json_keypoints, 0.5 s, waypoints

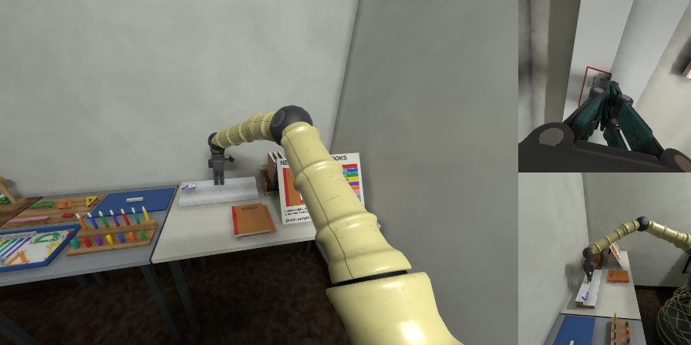R 989 -271 90, 5 4 -100, -94 33 -3, 0. Base. Head -29 28. Camera 130 -44 606, 77 -43 -47, -48 -88 0
{"arm": {"points": [982.6, -276.3, 209.3, 998.2, -274.4, 89.9, 979.0, -267.7, 89.3]}, "base": [0.0, 0.0, 0.000], "head": [-0.505, 0.490]}

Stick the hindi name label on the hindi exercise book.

{"arm": {"points": [977.2, -293.2, 238.1, 997.5, -277.9, 120.4, 978.7, -271.2, 119.7]}, "base": [0.1, 0.0, 0.001]}
